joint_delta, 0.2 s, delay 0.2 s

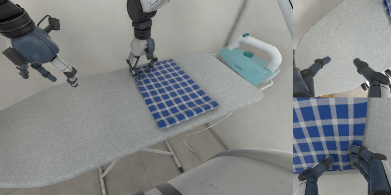R joints 145 10 19 80 -26 -54 -69, 667 -201 902, 0 1 -100, 1 100 1, 37, tips 0 -28 145, 23 28 147, 0 27 146, -23 33 146. L joints 134 29 76 99 110 79 -63, 582 80 1006, 11 -9 -99, -64 -77 0, 54, tips 0 36 145, 23 -102 129, 0 -35 146, -23 -102 129. Torso joints 127. Camera 216 -30 1262, 61 -26 -75, -38 -92 0

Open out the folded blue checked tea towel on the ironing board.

R497497498498499499501486t500508500i500493500m500493500r500500501 L501499500499500501500501t500500500i500500500m500500500r500500500
